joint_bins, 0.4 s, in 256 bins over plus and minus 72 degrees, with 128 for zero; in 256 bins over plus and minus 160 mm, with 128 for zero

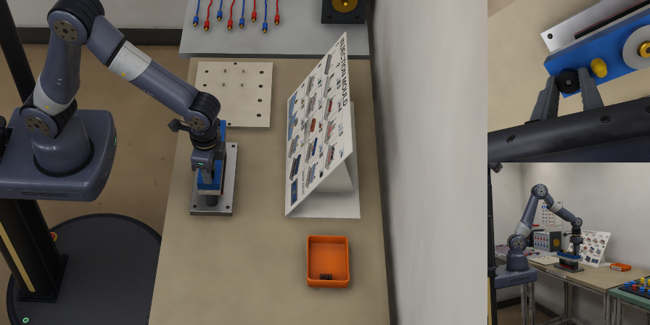R joints 15 30 92 0 58 -7, 472 -108 136, 0 0 -100, 13 99 0, 27. Torso joints 538. Base. Camera 698 -1220 1523, -8 64 -77, 100 8 -4

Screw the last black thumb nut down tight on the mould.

128 128 128 128 128 214 35 128 128 128 128
